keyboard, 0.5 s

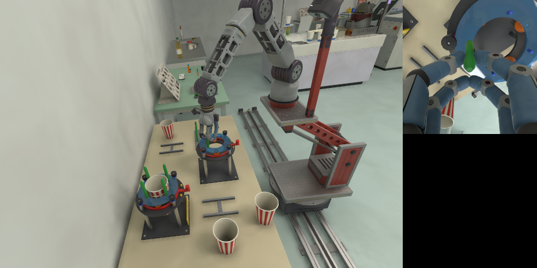R -18 565 796, -1 100 -1, 55 1 84, 7, tips 18 -12 147, 18 12 146, -18 4 144, -18 -7 144. Base. Camera 830, -6 56 82, 99 11 0

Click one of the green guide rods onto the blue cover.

> a1 f12 x7 thumb 0 7 -4 index 0 -9 -6 middle 0 -9 -6 ring 0 9 -7
